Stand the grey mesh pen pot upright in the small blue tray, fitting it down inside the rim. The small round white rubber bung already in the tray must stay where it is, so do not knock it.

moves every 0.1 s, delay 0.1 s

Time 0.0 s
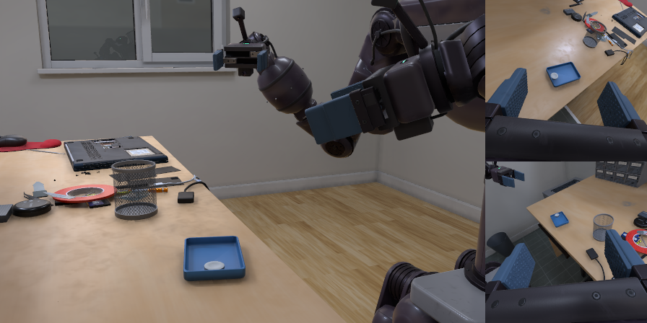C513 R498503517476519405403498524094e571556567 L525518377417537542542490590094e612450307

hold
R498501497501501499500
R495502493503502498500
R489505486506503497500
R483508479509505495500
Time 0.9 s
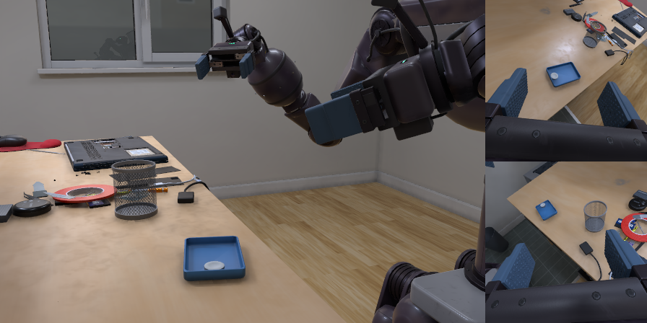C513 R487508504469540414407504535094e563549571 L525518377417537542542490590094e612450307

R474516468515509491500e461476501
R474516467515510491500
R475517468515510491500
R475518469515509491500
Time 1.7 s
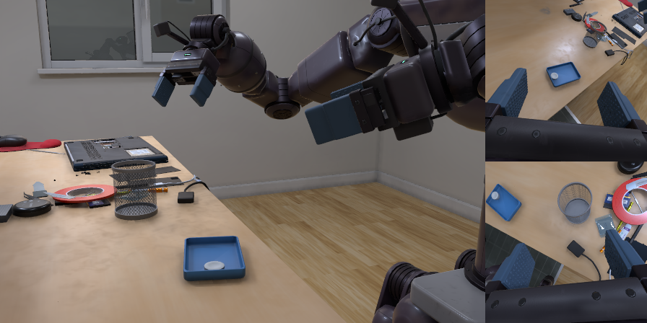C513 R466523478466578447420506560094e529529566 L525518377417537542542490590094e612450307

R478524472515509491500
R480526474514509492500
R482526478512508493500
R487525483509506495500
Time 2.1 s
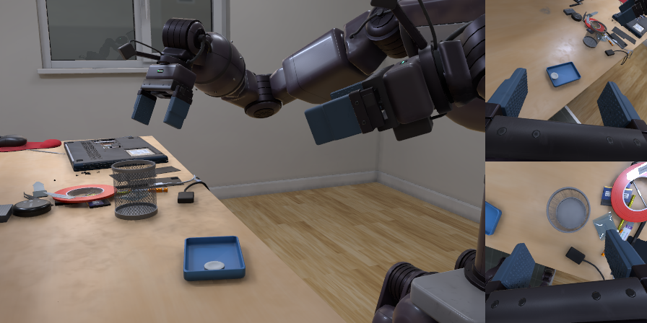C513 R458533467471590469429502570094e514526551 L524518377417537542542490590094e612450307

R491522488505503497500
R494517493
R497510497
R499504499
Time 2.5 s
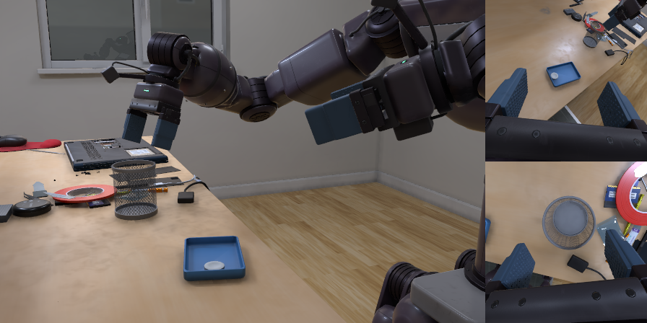C513 R454541463474593475432500573094e510527543 L525518377417537542542490590094e612450307

hold
hold
R499501500
R498505500
R497510500
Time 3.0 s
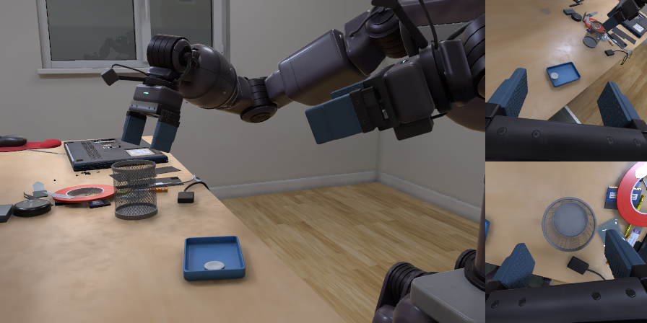C513 R454542463473593475432500573094e510528543 L525518377417537542542490590094e612450307

R495517499
R493521498
R493523497
R494521495
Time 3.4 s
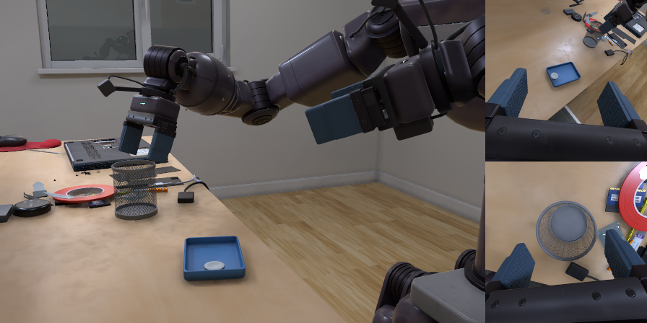C513 R452548462474593475432500573094e511530542 L525518377417537542542490590094e612450307

R495518495
R496515496
R497511497
R498507498
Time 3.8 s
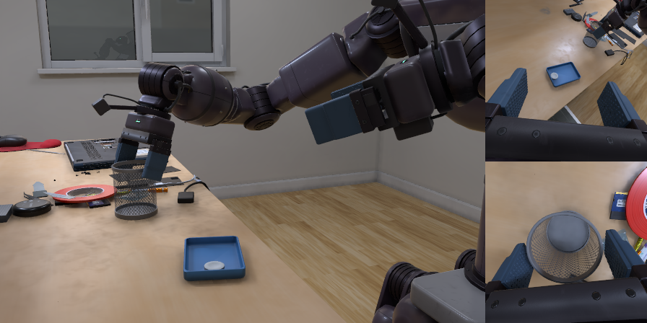C513 R449555461474593475432500573094e512533540 L525518377417537542542490590094e612450307

R499503499
hold
hold
hold
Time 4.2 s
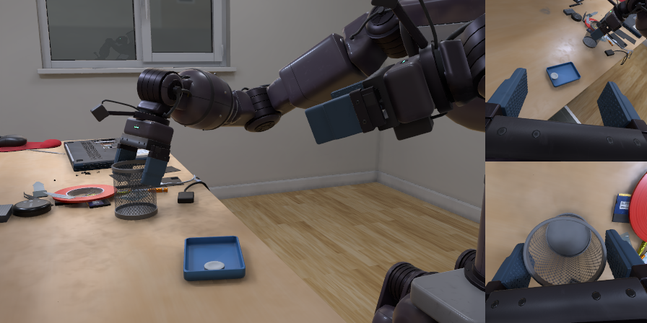C513 R449557460473593475432500573094e512533540 L525518377417537542542490590094e612450307

R500500500500500500460
R500500500500500500460
R500500500500500500460
R500500500500500500460
R500500500500500500490
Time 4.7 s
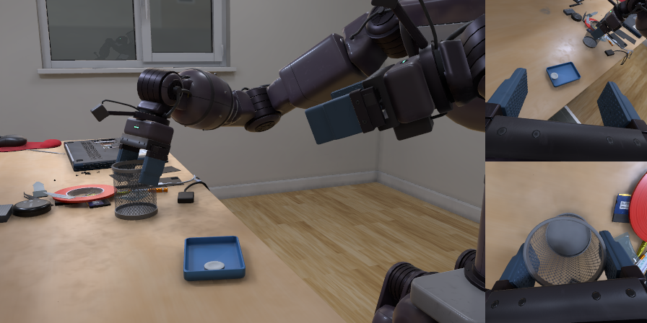C513 R449557460473593475432500573080e512533540 L525518377417537542542490590094e612450307

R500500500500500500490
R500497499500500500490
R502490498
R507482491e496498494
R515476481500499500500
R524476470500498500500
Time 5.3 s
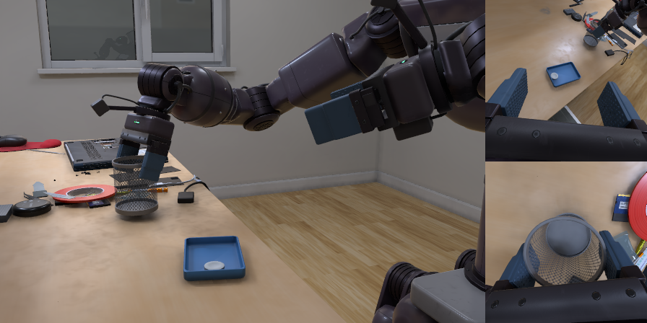C513 R450554459473593475432500573080e511533539 L525518377417537542542490590094e612450307

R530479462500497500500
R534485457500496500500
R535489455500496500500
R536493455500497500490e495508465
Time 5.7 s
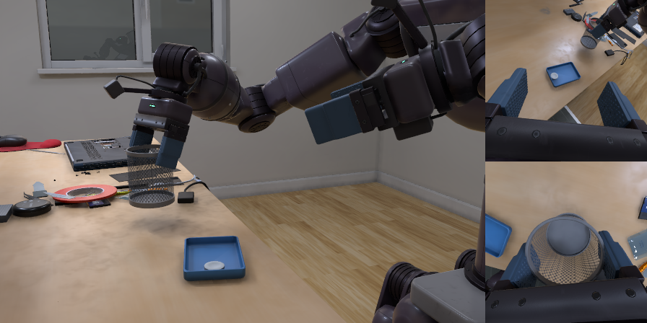C513 R461545444474593474429500570077e508533530 L525518377417537542542490590094e612450307

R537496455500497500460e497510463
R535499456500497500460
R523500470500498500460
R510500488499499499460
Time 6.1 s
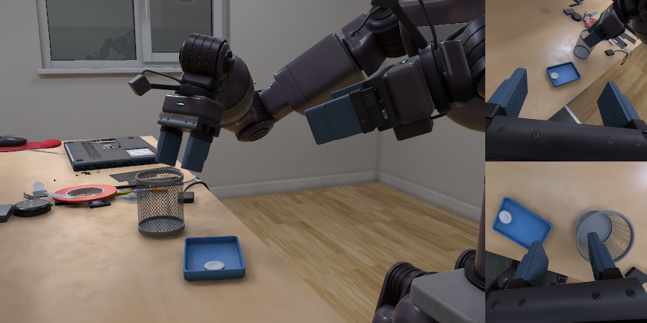C513 R476543426475593473426499567047e506536516 L525518377417537542542490590094e612451307

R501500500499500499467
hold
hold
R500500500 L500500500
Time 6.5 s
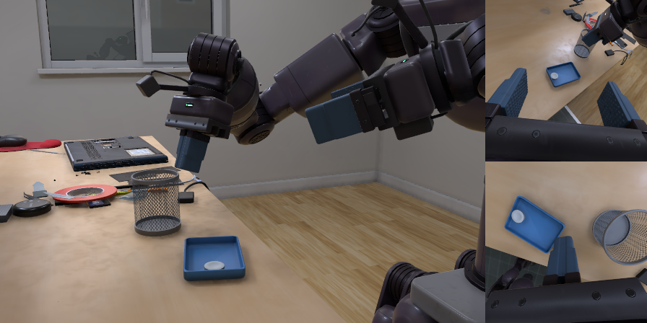C513 R478543423476593472425500567000e506536513 L525518377417537542542490590094e612451307

hold
R500500501500500500540
R497499506500499500540
R492499514500499500540
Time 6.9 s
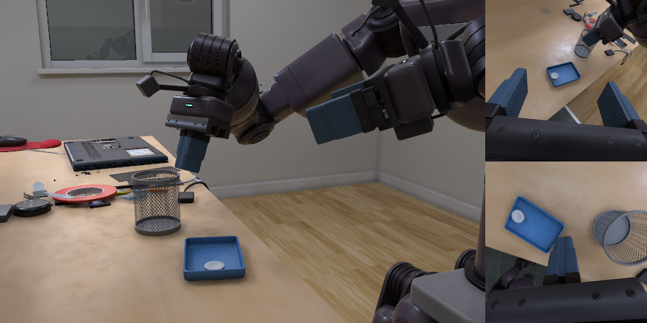C513 R478544423476593472425501567000e506536513 L525518377417537543542490590094e612451307

R485498526500498500540
R481497534500497500540
R480497537500496500540
R482497533500496500540
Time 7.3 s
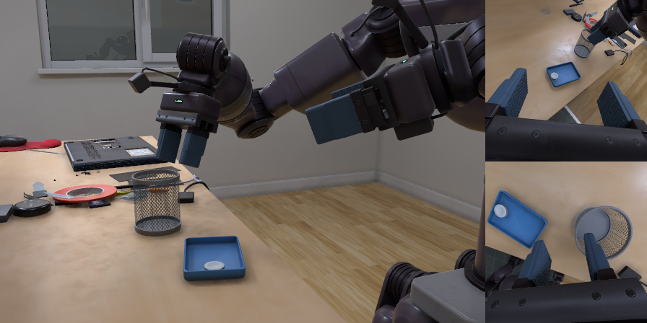C513 R472542434477593472423500564054e506534522 L525518377417537542542490590094e612451307

R486498525501497500533
R491498517
R496500508
R499500503
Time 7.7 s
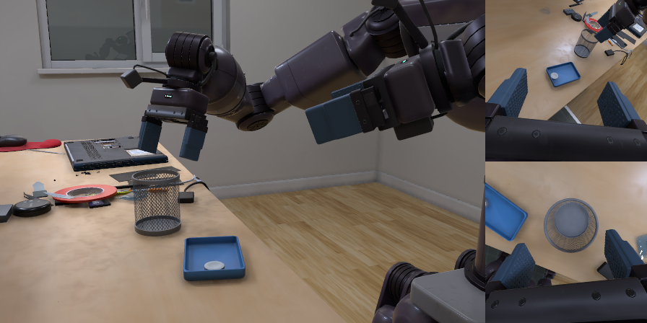C513 R467542443478593472421500561094e507531531 L525518377417537543542490590094e612451307

hold
hold
R498504500
R496510499
R495518498499500500500
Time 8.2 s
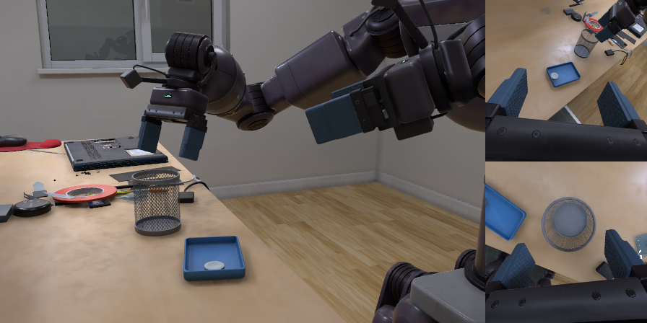C513 R467542444478593472421500561094e507531532 L525518377417537542542490590094e612450307

R494522497
R494523495e506511496
R495521494e505510494
R496518494e504508495
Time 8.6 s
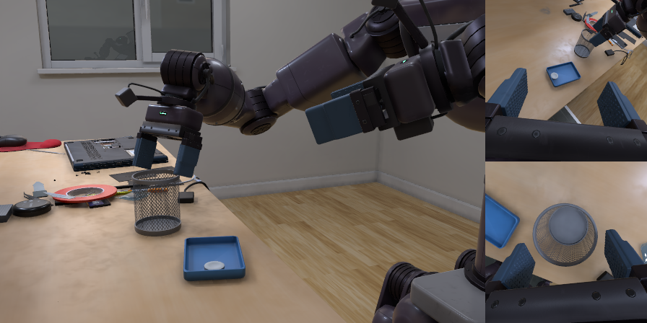C513 R464550443478593471421500561094e509535531 L525518377417537542542490590094e612450307

R496514496e502506496
R497510497
R499508498
hold
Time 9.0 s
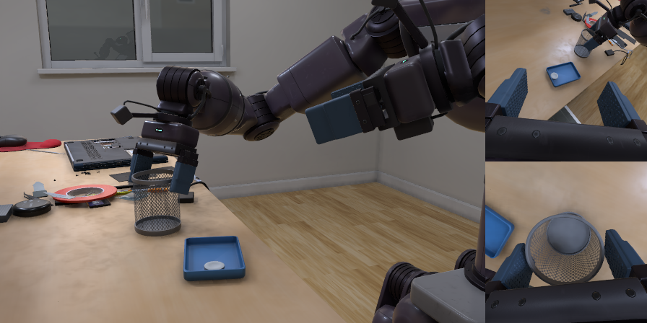C513 R463556441478593471421500561094e510537529 L525518377417537542542490590094e612451307

R500501499
hold
hold
R500500500500499500460
R500500500500499500460
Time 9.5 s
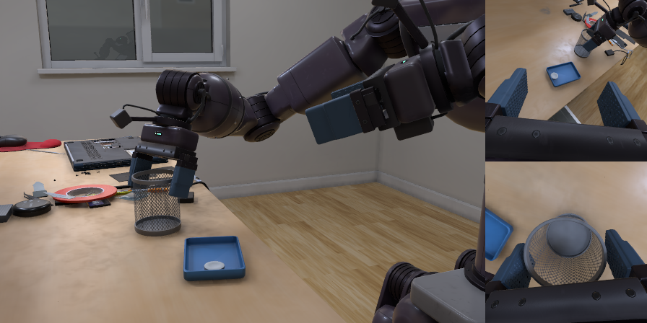C513 R463557440478593471421500561094e510538529 L525518377417537542542490590094e612451307

R500500500500500500460
hold
R500500500500500500460
R500500500500500500490
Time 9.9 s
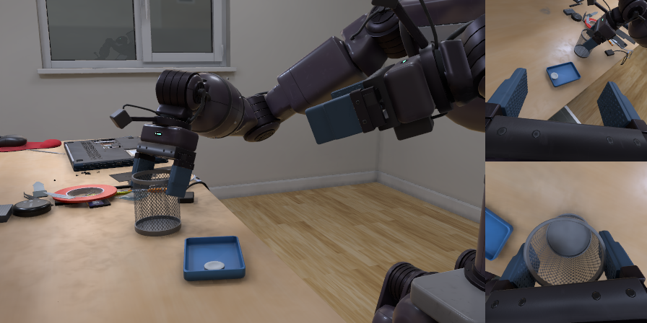C513 R463557440478593471421500561079e510538529 L525518377417537542542490590094e612451307

R500499500500500500490
R501493499500500500490
R503485497
R510475488500499501500
R519471478500498500500
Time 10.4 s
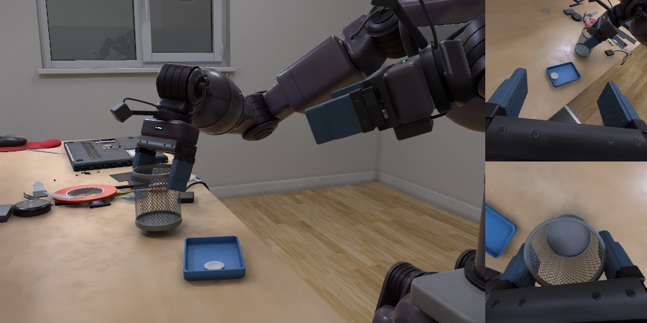C513 R464554439478593471421500561079e509537528 L525518377417537542542490590094e612451307

R528474467500497500500
R533481461500497500500
R536489458500497500500
R535495459
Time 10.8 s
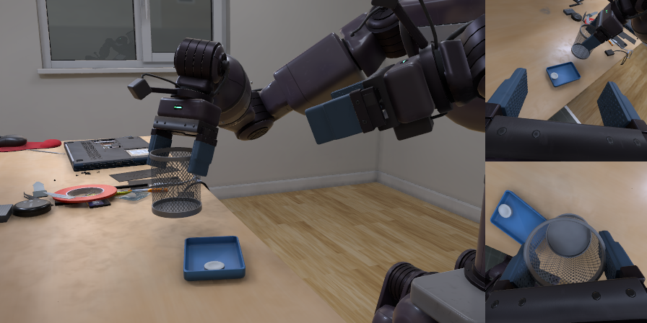C513 R475544425478593470418500558079e506535519 L525518377417537542542490590094e612451307

R532502463500498500500e503508466
R527507469500498500500e506510472
R520513478
R512516486499499500500
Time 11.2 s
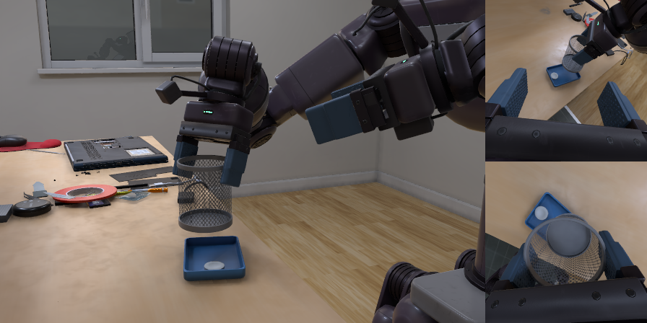C513 R487545411479593470417500556079e506537505 L525518377417537542542490590094e612450307

R505516494
R502512498
R500507500
hold
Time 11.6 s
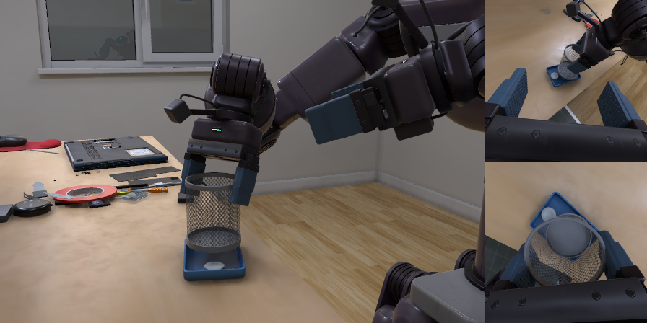C513 R490551408479593469416500555079e508540503 L525518377417537542542490590094e612451307

hold
hold
R500500501
R499501503501502500500
R498503503
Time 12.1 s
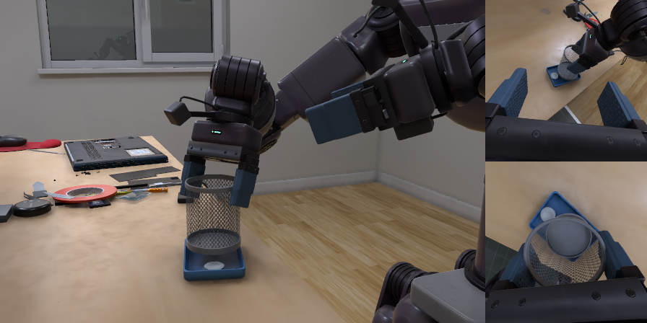C513 R489552409479593469417500555079e508541503 L525518377417537542542490590094e612450307

R499504502500501500500
R500504501
R500503500
R500503500
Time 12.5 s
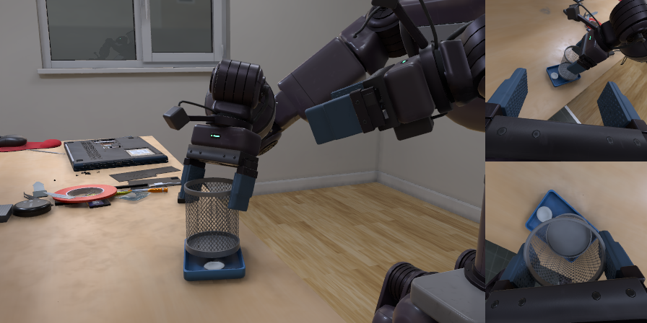C513 R489553410479593470418500557079e509541504 L525518377417537542542490590094e612450307

R500503500
R500504500
R500504500
R500505500
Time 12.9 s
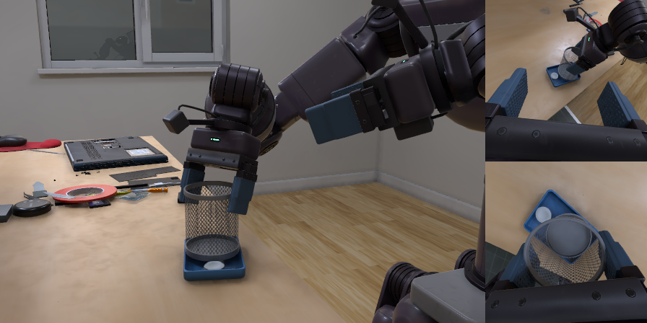C513 R489555410479593470418500557079e509542504 L525518377417537542542490590094e612450307

R500505500
R500504500
hold
hold
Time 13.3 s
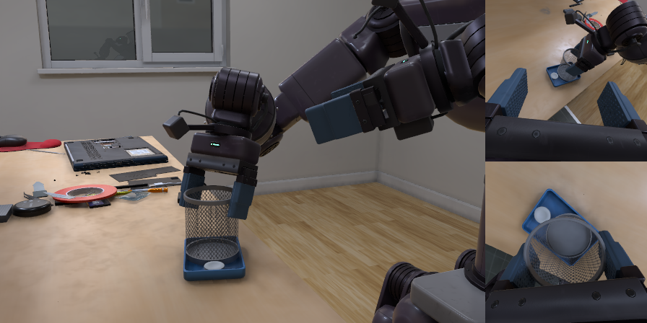C513 R489557409479593470418500557079e510542505 L525518377417537542542490590094e612450307

R501501500500500500515
hold
hold
R500501500
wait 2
R500499500
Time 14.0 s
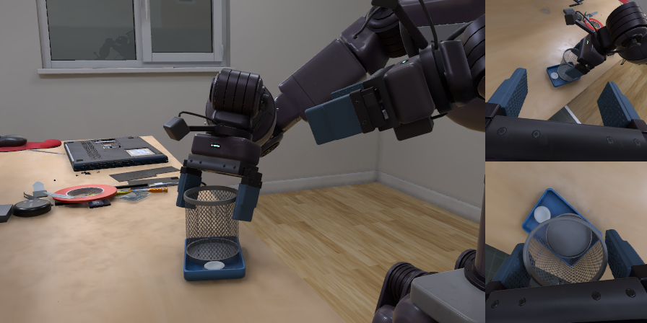C513 R489557409479593470418500557094e510543505 L525518377417537542542490590094e612451307

R501495502
R502489504
R504480507
R506472509
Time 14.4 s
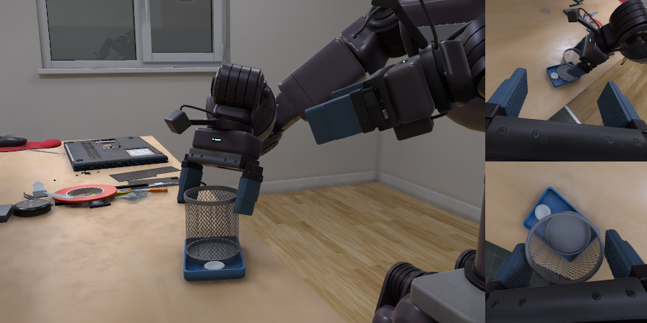C513 R489554411479593470418500557094e509542505 L525518377417537542542490590094e612451307

R509464514e487483507
R512458518e481472512
R514456521e476460518
R514456521e476452521
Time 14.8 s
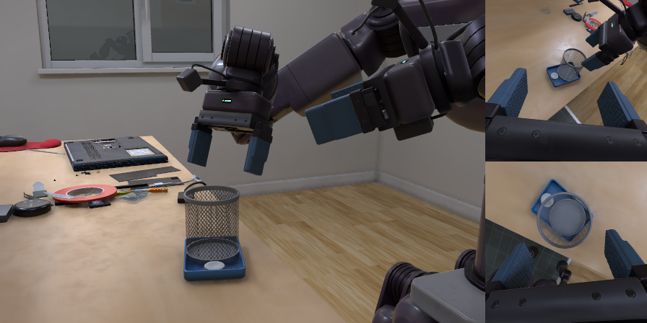C513 R494539417479593469418500557094e504535508 L525518377417537542542490590094e612451307

R513463520e481456519
R511470517e486461516
R508480512e491474511
R505485508
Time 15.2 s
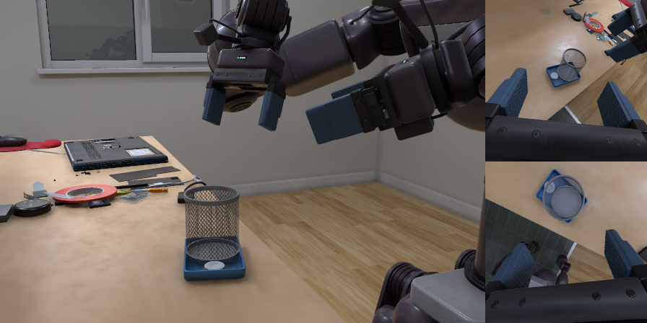C513 R499524424478593469418500557094e497518516 L525518377417537543542490590094e612451307

R503493504
hold
R500500500
hold
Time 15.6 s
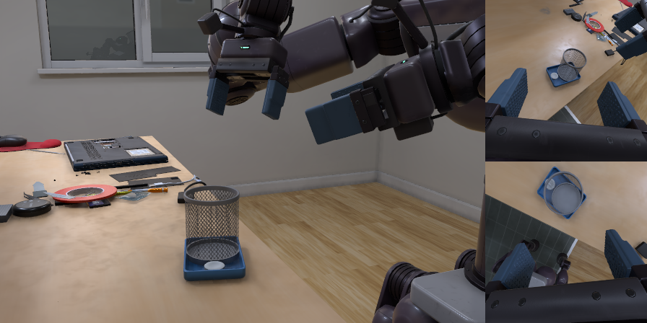C513 R500522426479593469418500557094e495514518 L525518377417537543542490590094e612451307

hold
hold
hold
hold
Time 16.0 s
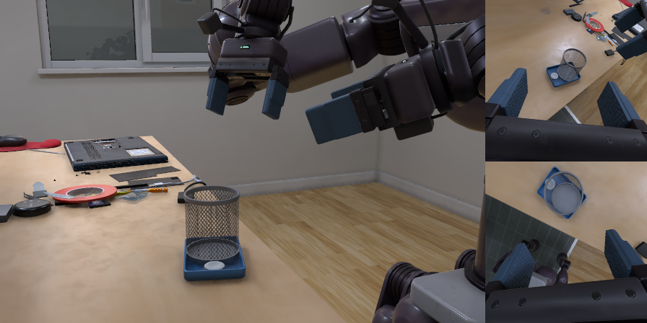C513 R500522426479593469418500557094e495514518 L525518377417537542542490590094e612451307

hold
hold
hold
hold
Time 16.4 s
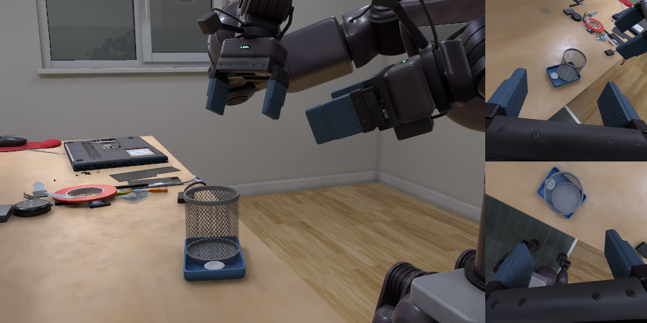C513 R500522426479593469418500557094e495514518 L525518377417537542542490590094e612451307

done
